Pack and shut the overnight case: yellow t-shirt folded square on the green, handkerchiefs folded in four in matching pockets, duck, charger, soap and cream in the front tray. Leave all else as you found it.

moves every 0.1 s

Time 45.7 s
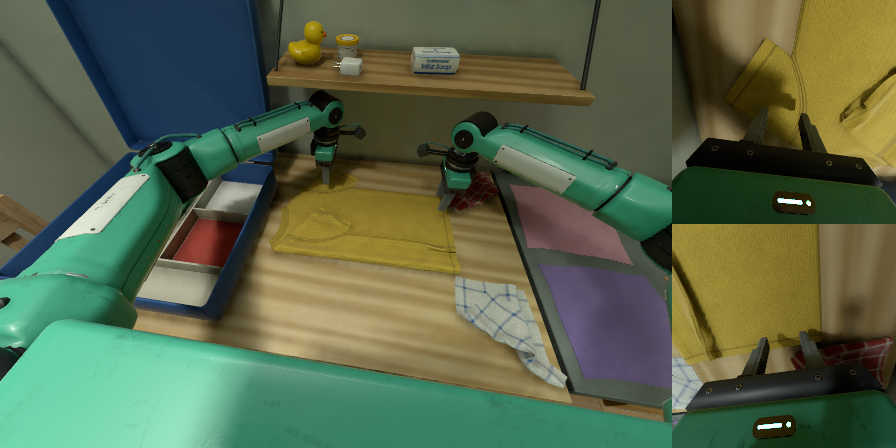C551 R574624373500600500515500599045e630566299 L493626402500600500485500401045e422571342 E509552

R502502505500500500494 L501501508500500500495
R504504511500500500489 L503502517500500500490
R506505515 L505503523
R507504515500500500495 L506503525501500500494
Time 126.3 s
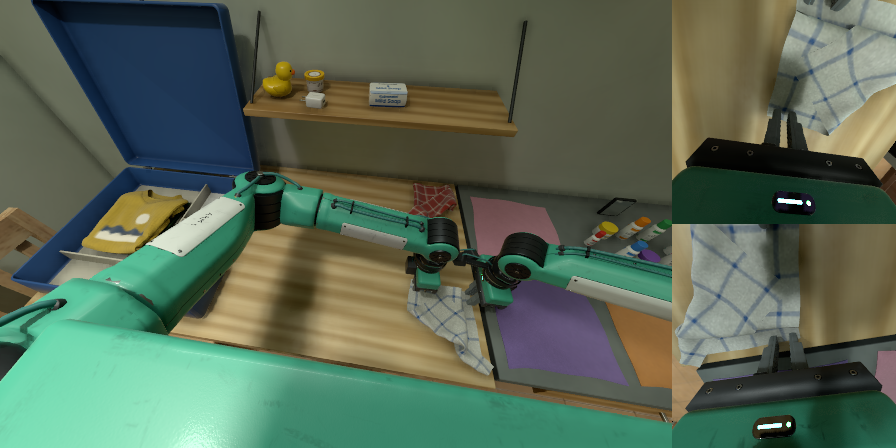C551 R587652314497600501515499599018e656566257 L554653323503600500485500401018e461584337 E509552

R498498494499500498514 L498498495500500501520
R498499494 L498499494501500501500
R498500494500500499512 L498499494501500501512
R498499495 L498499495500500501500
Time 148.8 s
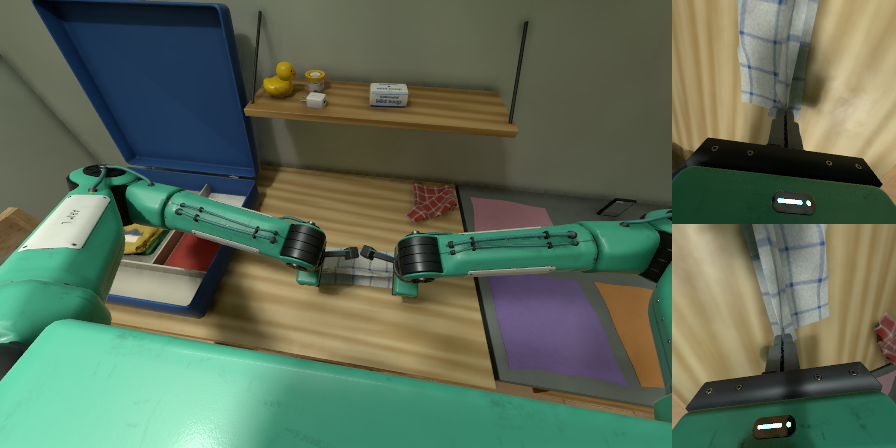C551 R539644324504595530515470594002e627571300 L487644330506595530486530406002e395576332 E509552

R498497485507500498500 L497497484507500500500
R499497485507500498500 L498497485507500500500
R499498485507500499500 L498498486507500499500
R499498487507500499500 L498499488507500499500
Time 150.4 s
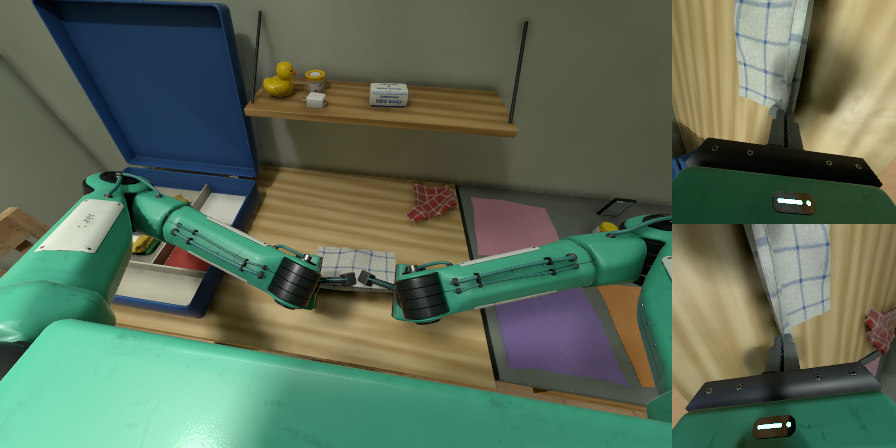C551 R538643316506590543514456589002e625575301 L486643322507590544486544411002e397580332 E509552

R501497510512500498500 L501497511512500498500
R502498513515500497500 L502498513515500498500
R502498513515501497500 L502498513515500498500
R502499513513501498500 L502499513513500498500
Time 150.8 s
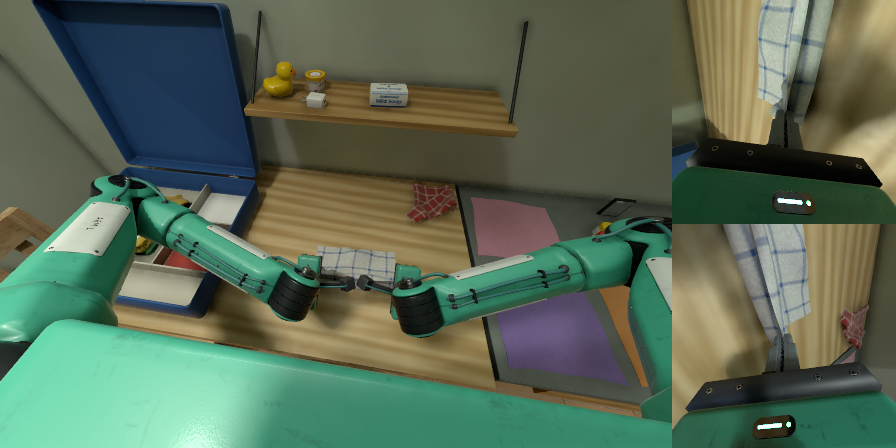C551 R539642322510578561512438577002e623577302 L487643329510578562488563423002e398582332 E509552

R502500512510500499500 L502501512510499499500e504502502
R502502511508499499500 L502502511508499499500e504501502
R503503510508500498500 L502502510508500499500
R502504509508500499500 L502504510507500499500
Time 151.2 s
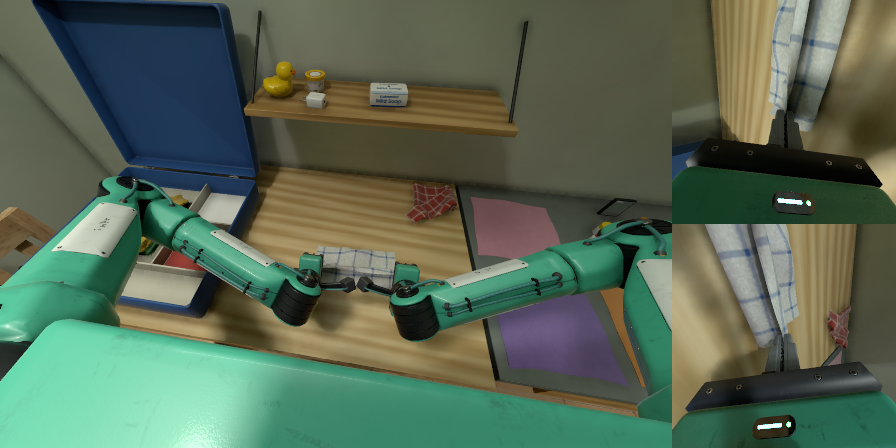C551 R540643327511570571511428569002e622579302 L488644334511570571490572431002e400583332 E509552

R501504508507500499500e497502502 L501504510507500499500
R502505509506500499500 L501504509506500499500
R502505510505500499500 L501504509505500499500
R502505509504500499500 L501506509504500500500
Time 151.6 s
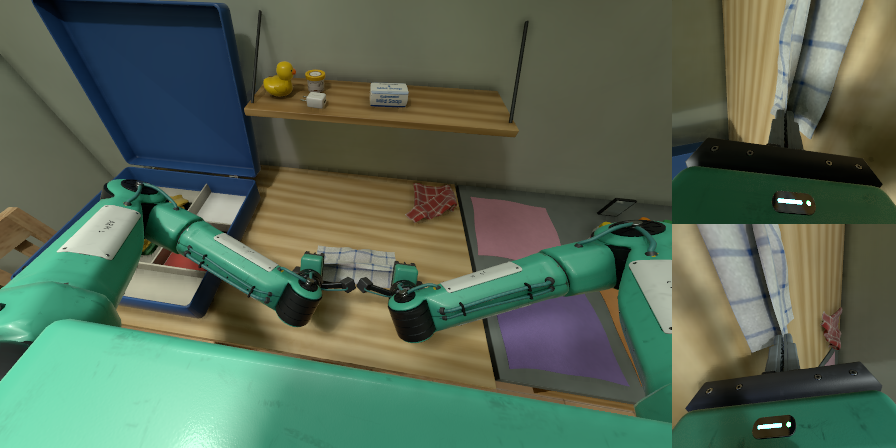C551 R541646332512564576510423563002e621580302 L489646338512564576491577437002e401585332 E509552

R501506508503500499500 L501507509504500500500
R501507505502500500500 L500508506
R501509503 L500508502
R501510501501500500500 L500509500501500500500
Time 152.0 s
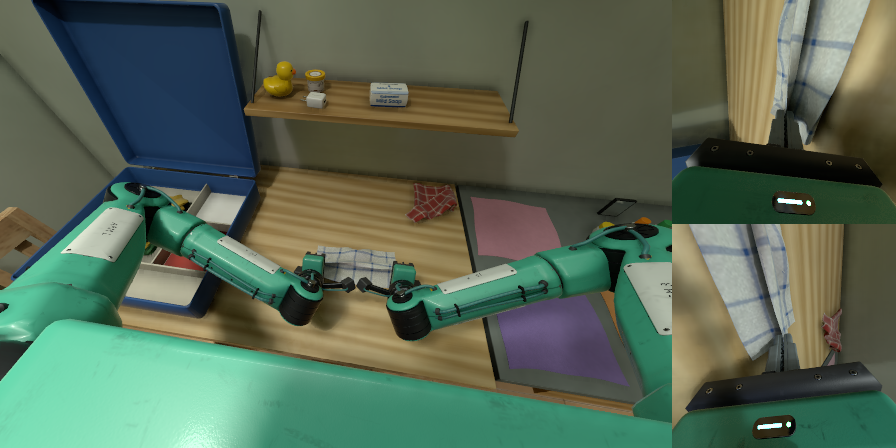C551 R541650334512562578509421561002e620582302 L489650341512562578491579439002e401587331 E509552

R500510500 L500509500e502502500
R500506499 L499506500
hold
hold
hold
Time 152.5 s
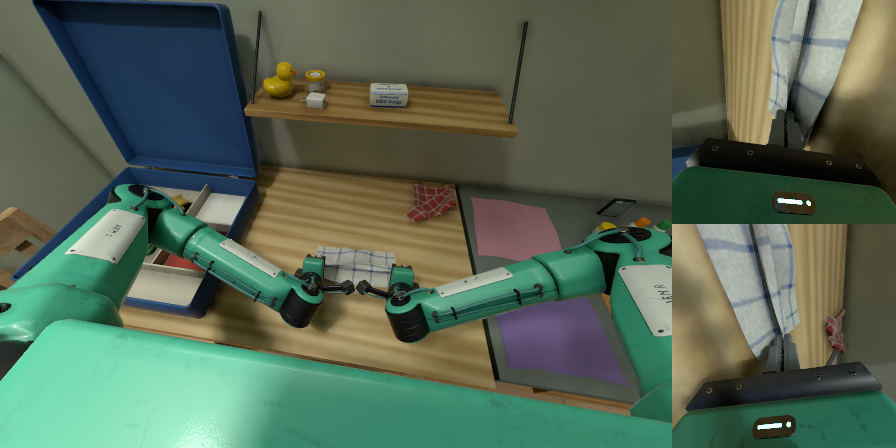C551 R541652334512561578509421561002e620584302 L489652341512561578491579439002e401588331 E509552

hold
R500500499495501501500 L500500499495500501500
R501500499489501502500e506488501 L500501499489500502500
R501500499487500502500 L500501499487500502500
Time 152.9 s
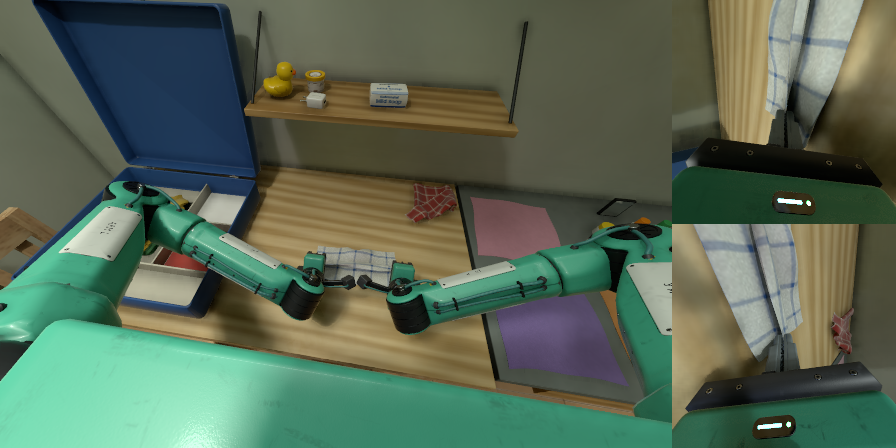C551 R541652334511567573511426567002e621582302 L489653341511567573490574434002e401586331 E509552

R500501499487500502500 L499501499486500502500
R500501499486500502500 L499501499486500502500
R500501499486500502500 L499501499487500502500
R500501499487500502500 L499501498487500502500e498487504
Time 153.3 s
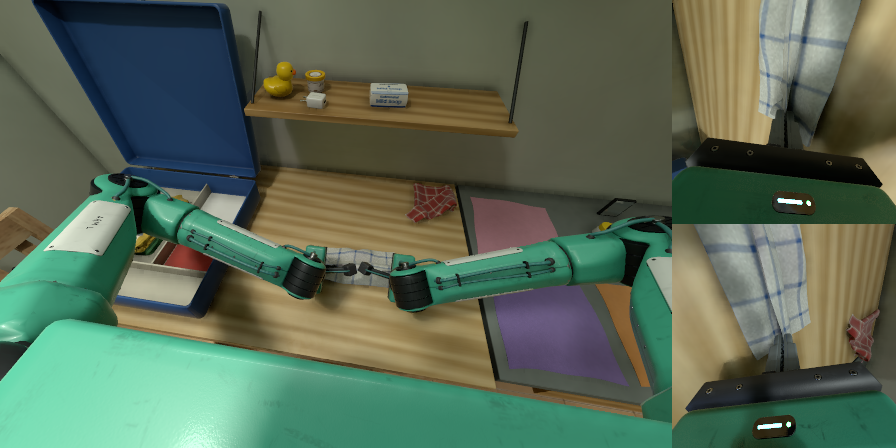C551 R541653334509582556513443581002e623577302 L489654341509582556488557419002e398582332 E509552

R500502500486500502500 L500501499486499502500
R500502500486500502500e501487503 L500501500486499503500
R501501500486500502500 L500500501486500503500
R500502500486500502500 L500501501487500502500
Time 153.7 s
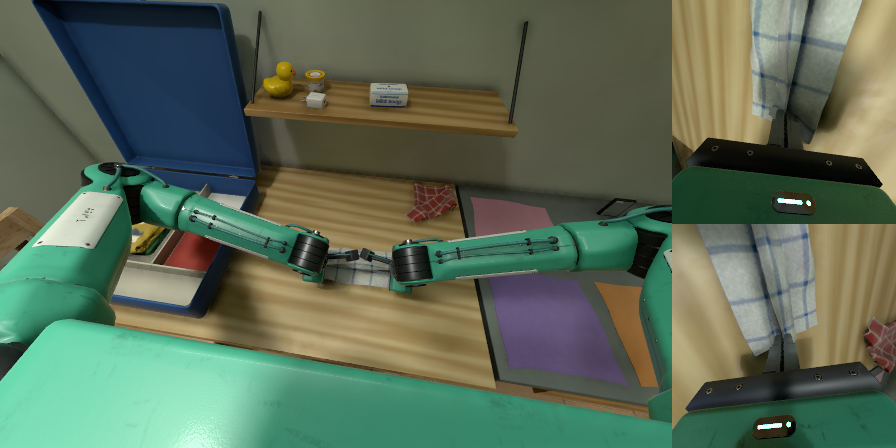C551 R541654334506592539514461591002e624572303 L489654341506592539486539409002e398577334 E509552

R500501501487500502500 L499501502487500502500
R501500501487500502500 L499500502487500502500
R501500501487500502500 L499500501486500502500
R501500502487500502500 L499501501486500502500
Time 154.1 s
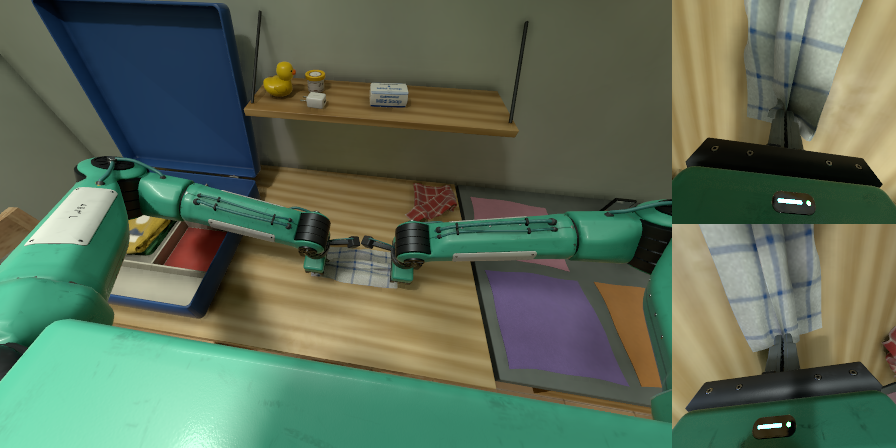C551 R541654335503598520515480597002e624569303 L489654342504598519485520403002e398574334 E509552

R501500502486500502500 L500501501487500503500
R501500501486500502500 L500500501487500503500
R501500500488500502500 L500500501488500502500
R501499499493500501500 L499500500492500501500
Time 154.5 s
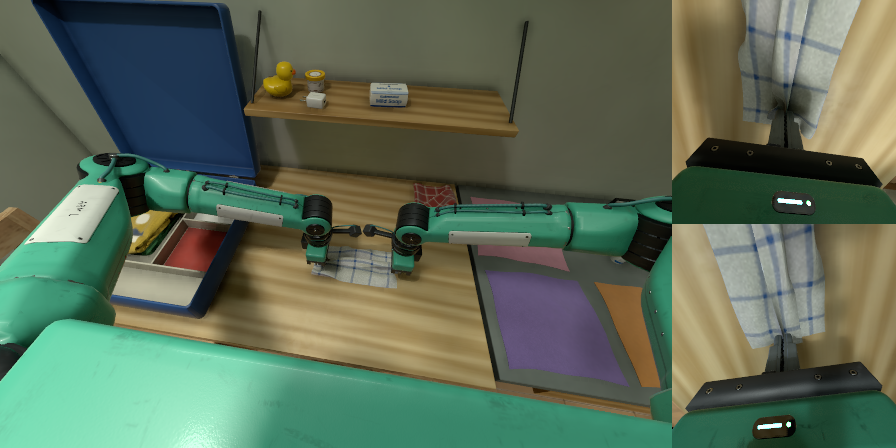C551 R541654336500600503516497599002e624568304 L489655342501600503485503401002e400573335 E509552

R500499499
hold
hold
hold
R499500501 L498500501
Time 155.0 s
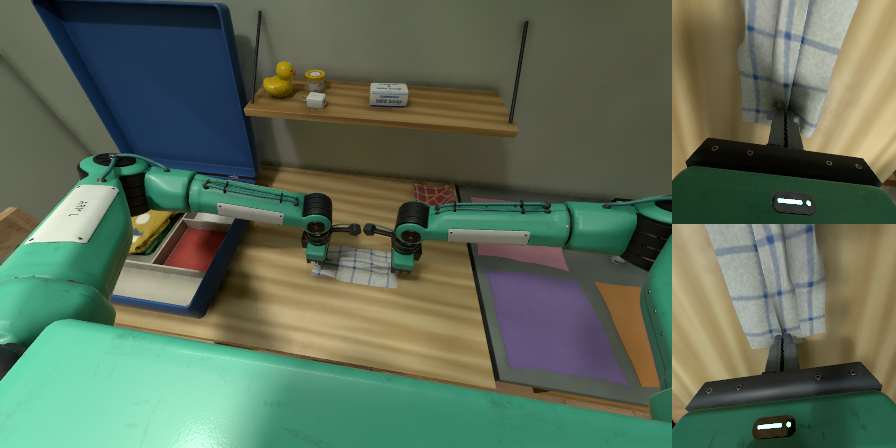C551 R541654336500600501515499599002e623568304 L489655342501600500485500401002e400573335 E509552

R498500503 L497500504
R497500503 L497500504
R498500502 L497501503
R499501500
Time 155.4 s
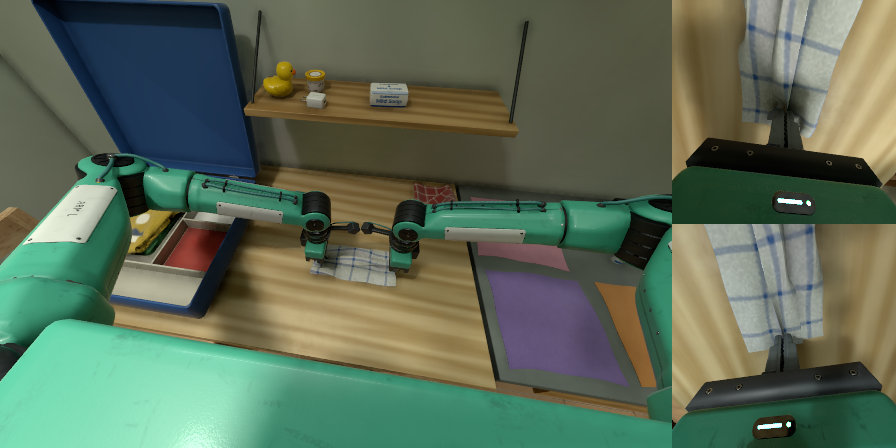C551 R540655337500600501516499599002e622569305 L488655344501600500485500401002e399573335 E509552

R500502499e498499502 L499502500e502498501
hold
hold
hold
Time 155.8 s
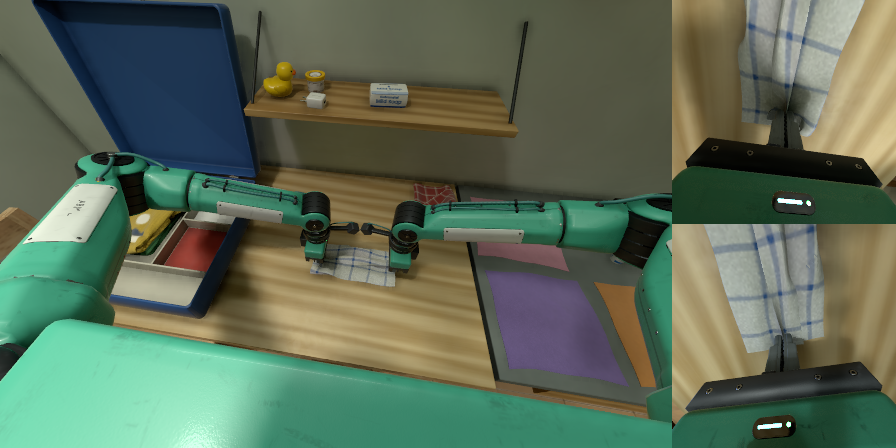C551 R540655337500600501516499599002e622568305 L488656344501600500485500401002e400572335 E509552

R500500500500500500514 L500501500500500501515
R501499501500500500507 L500501501500500500507
R501499502 L500501501
R500499502500500500497 L500500501
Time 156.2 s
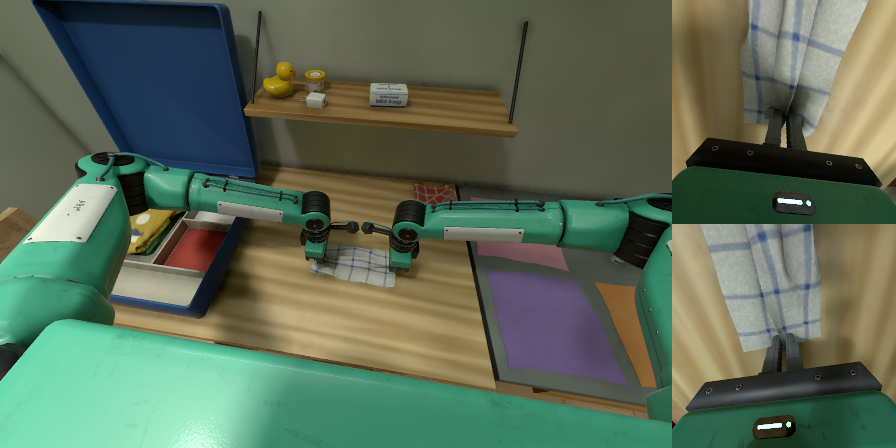C551 R541656338500600501516499599008e622568305 L488656345501600500485500401008e400572335 E509552

R499499502500500500505 L500500502500500501505
R500499502500500500506 L501500503500500500509
R501499502 L501500502
R501499502500500500504 L500500502501500500505
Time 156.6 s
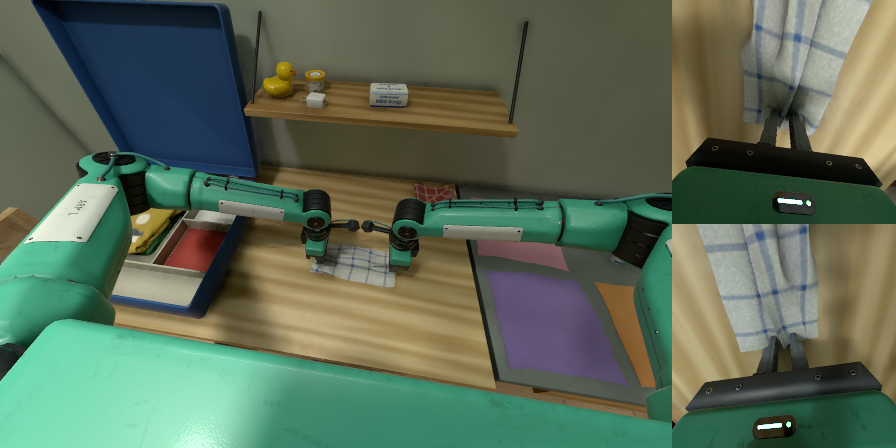C551 R541656339500600500516500599017e621568305 L489656346501600500485500401017e400572335 E509552

R500499502 L500500502
R500499502500500500505 L500500502500500500504
R500499502 L500500503
R500499502500500500504 L501500502500500500504
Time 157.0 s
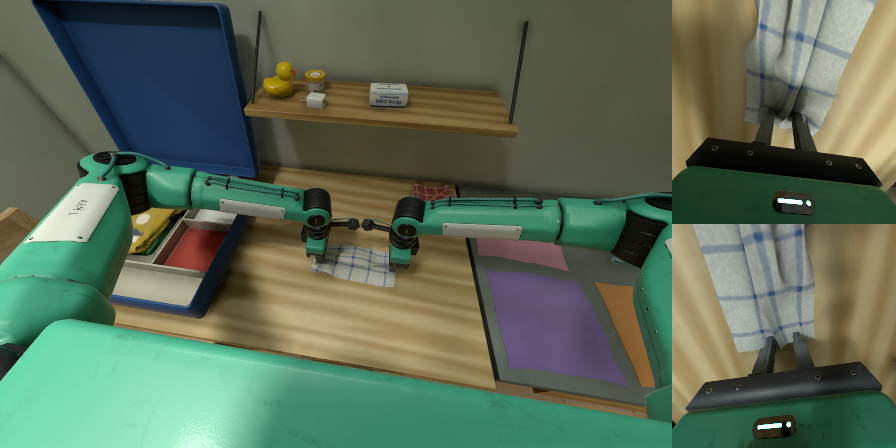C551 R541655341500600500516500599030e621568306 L489656348501600500485500401030e400572336 E509552

L501500501
R501499501500500500505 L500500501500500500505
R501499501 L500500501
R500500501 L500500501
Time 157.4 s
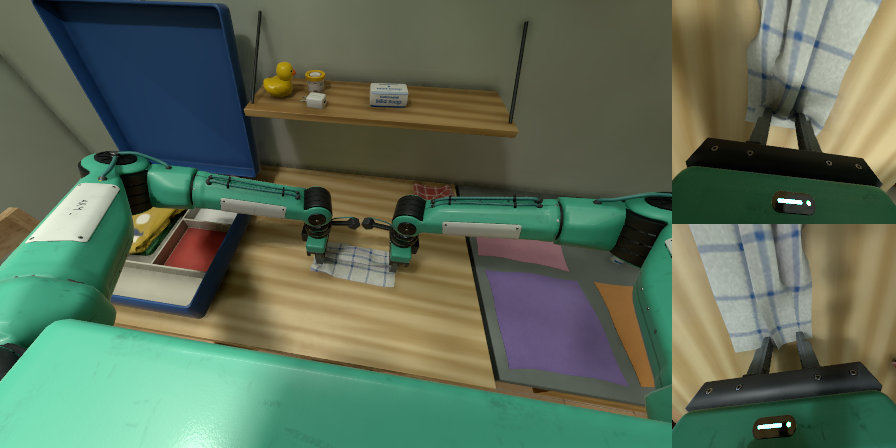C551 R541655341500600500516500599035e621568306 L489656348500600500485500401035e401572336 E509552

hold
hold
hold
R500496500 L501497500
R500493501500500500504 L501495500501500500504
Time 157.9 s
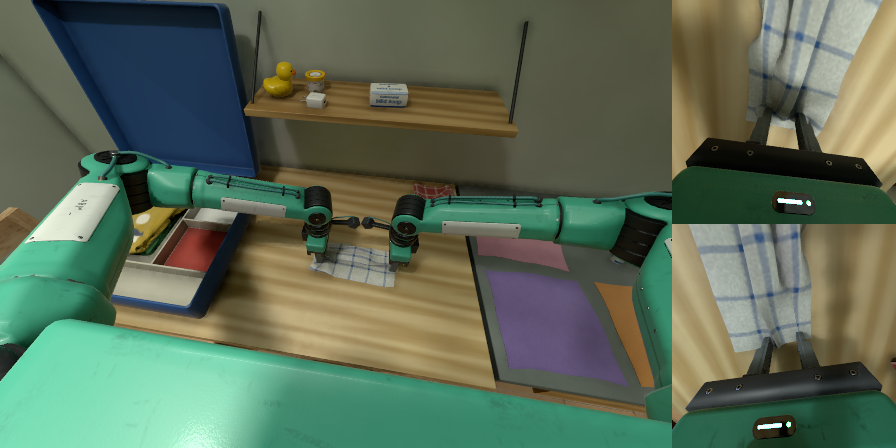C551 R541655342500600500516500599035e621568306 L489655349500600500485500401035e401572336 E509552

R500492501 L501493501
R501492500501500500500 L500491501
R501489498503500499500 L500488499503500499500
R501486495506500499507 L499485496506500499511
